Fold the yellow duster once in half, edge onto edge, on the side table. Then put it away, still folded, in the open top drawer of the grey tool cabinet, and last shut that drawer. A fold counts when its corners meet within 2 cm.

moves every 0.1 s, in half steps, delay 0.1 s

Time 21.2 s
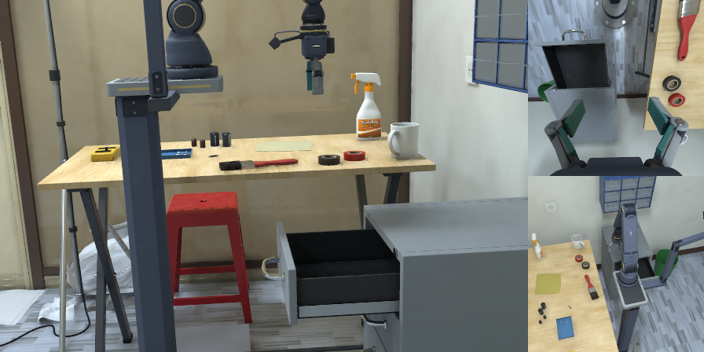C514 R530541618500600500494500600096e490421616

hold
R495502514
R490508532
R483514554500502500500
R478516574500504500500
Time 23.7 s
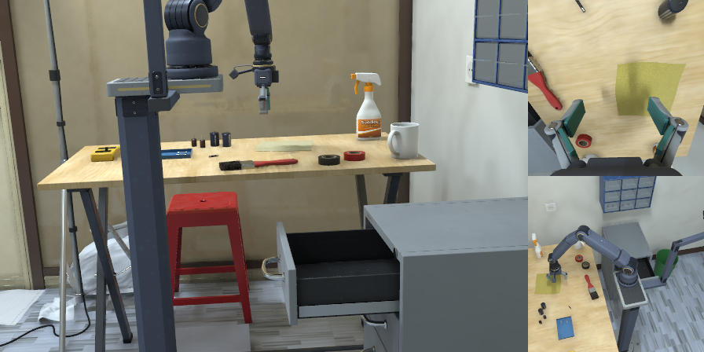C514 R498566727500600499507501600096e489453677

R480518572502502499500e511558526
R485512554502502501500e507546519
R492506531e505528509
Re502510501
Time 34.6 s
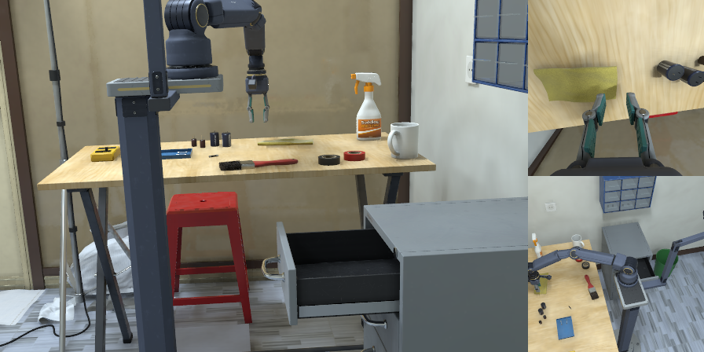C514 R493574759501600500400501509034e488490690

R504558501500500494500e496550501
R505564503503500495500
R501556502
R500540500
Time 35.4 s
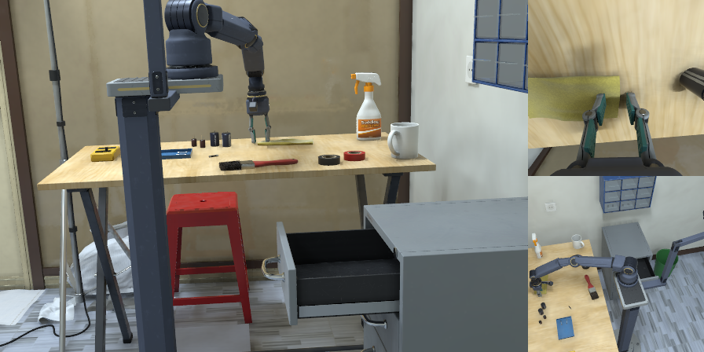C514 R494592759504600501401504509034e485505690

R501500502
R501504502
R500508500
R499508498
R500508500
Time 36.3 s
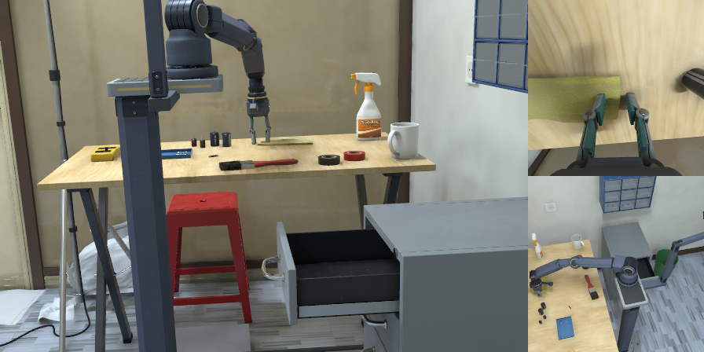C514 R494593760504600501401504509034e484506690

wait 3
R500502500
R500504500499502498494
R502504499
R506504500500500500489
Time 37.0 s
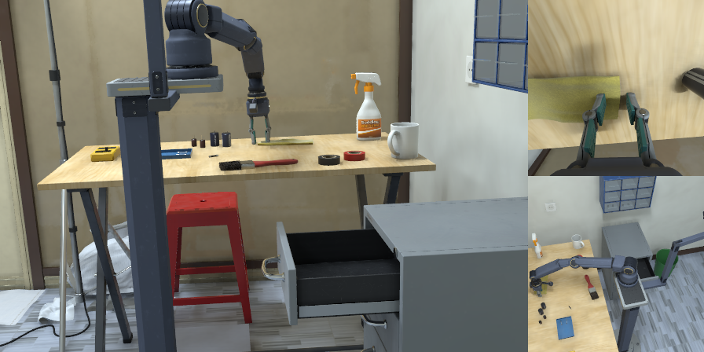C514 R494593760505600501401505510034e484506691

R508504500
R508504500499500498483
R510504497
R508506498500500500488
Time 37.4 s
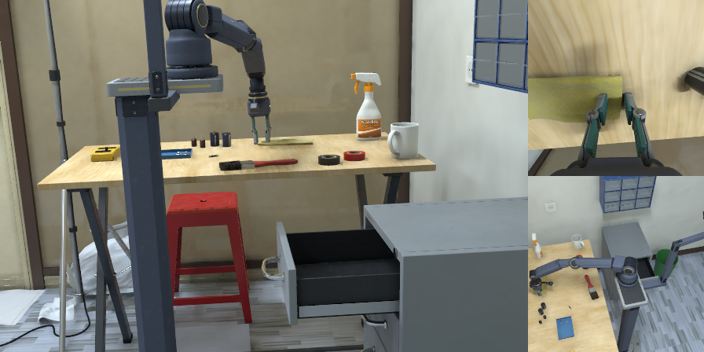C514 R495593760505600501401505510023e483508691

R506506498
R506506498500500500493
R506506498
R505506497
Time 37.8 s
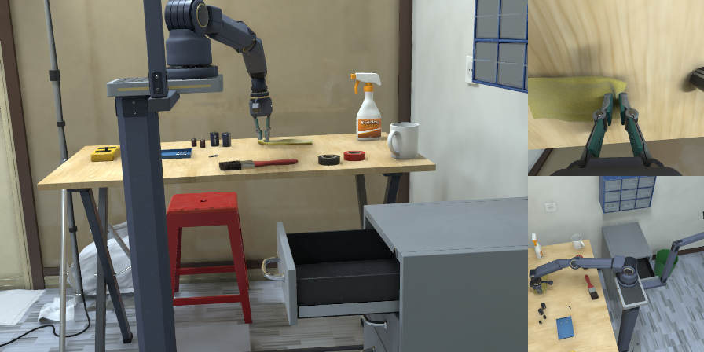C514 R497593760505600501401505510008e484508690

R503508497
R505508497
R503508497500500500495
hold
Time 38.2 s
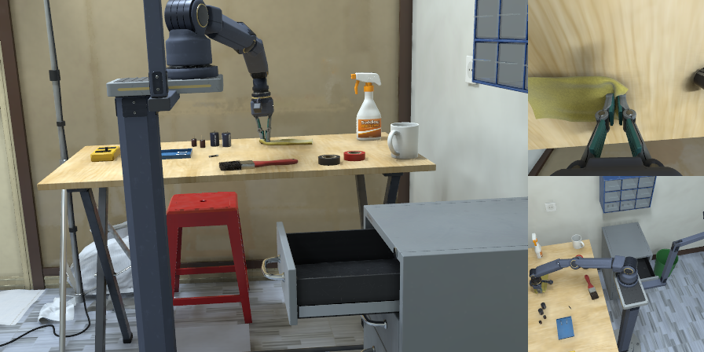C514 R498593760505600501401505510005e484508690

hold
R505492497499500502500
R509476495
R510462499499498504500
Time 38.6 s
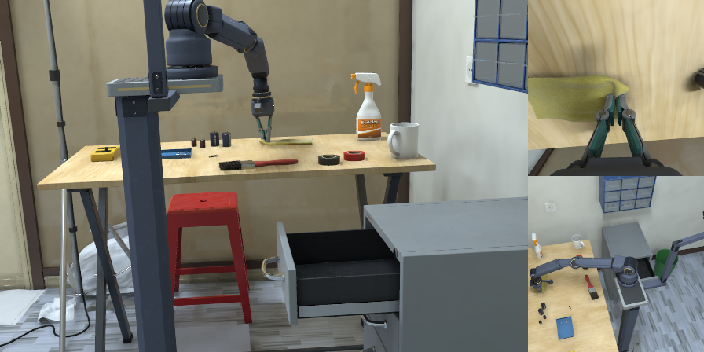C514 R498592759505600501401505510003e485508690

R512458499497500505500
R510462499497500505500
R506470500499500504500
R504482499
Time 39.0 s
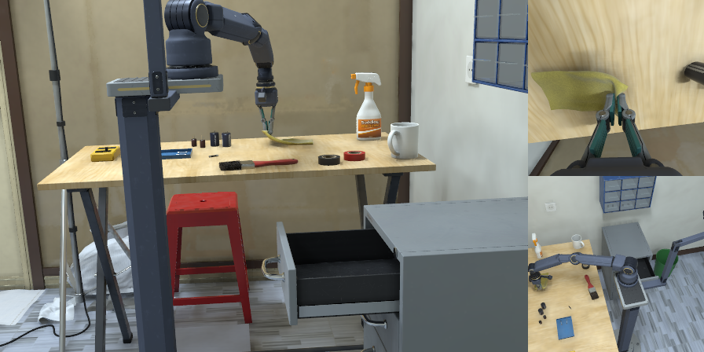C514 R501584759502600500400502510003e488502690

hold
hold
hold
R506480498
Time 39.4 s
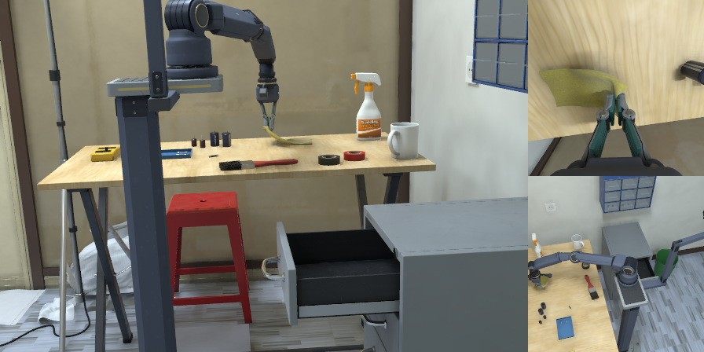C514 R501582759501600500400501510003e489500689

R515456496
R525432493
R530416490
R534406489
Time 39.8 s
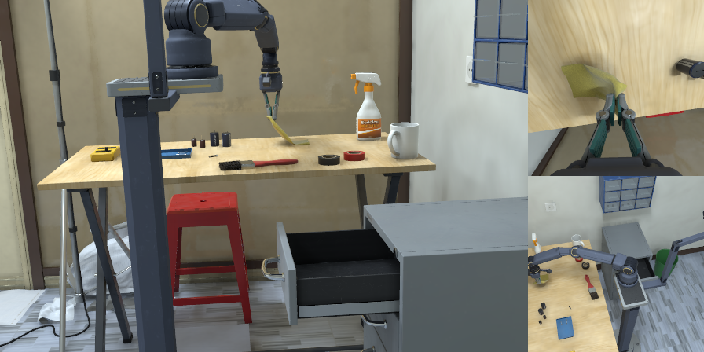C514 R505570758501600500400501510003e493493688

R534404489
R536404486
R536410478498504501500
R533428454498512501500e542434454
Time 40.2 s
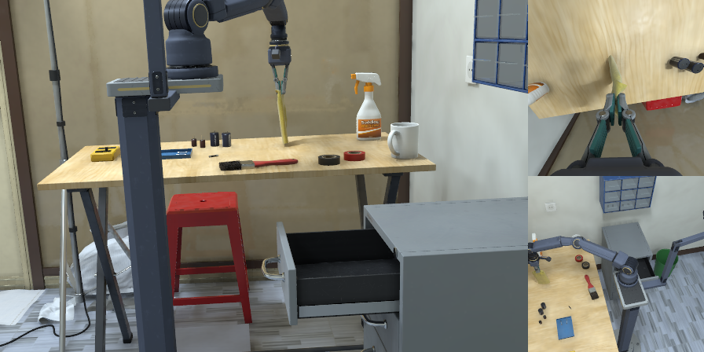C514 R513549755501600500401501510003e498479683

R530450426500522500500
R525474408500528500500
R521492399499532502500
R518500396499534502500
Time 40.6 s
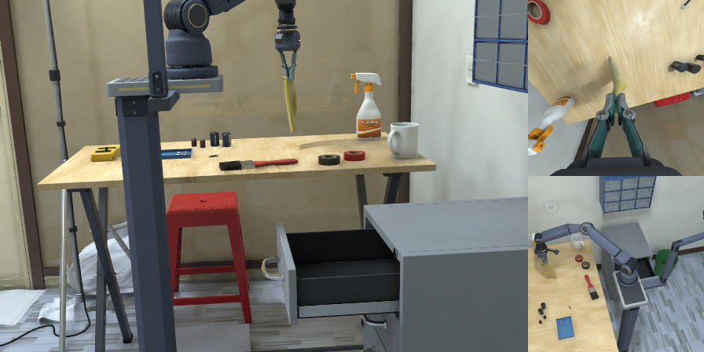C514 R519540738501600501404501527003e507462670

R518502396498534501500
R518504396498534501500e513448426
R518502398499532502500
R518502398501532502500
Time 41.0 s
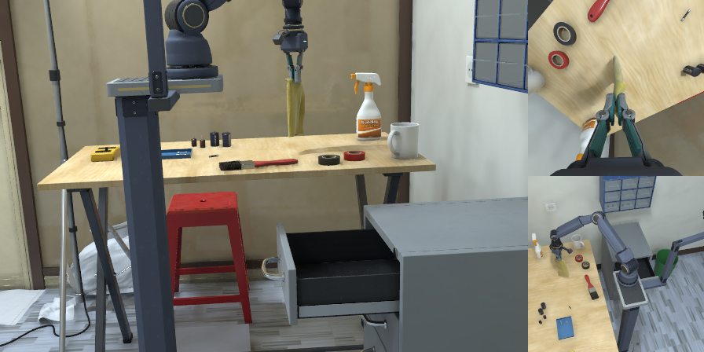C514 R523540715501600500414501551003e511448653

R518502396500534500500
R516502396498534501500
R518500398498532501500
R518500398498532501500e488470439
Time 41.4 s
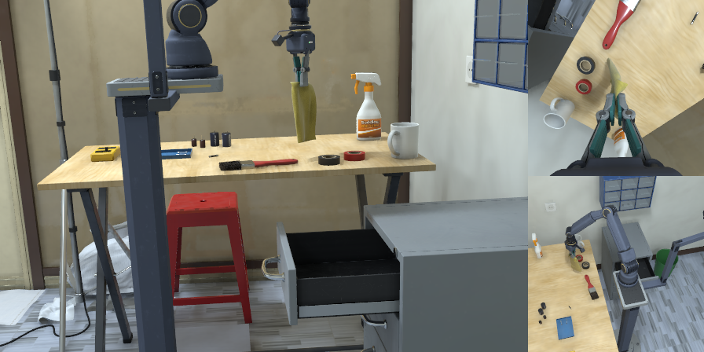C514 R526541692501600500429500571003e510438638

R518502398498534501500
R518502398498534501500
R518502398500532500500
R516506396500530500500
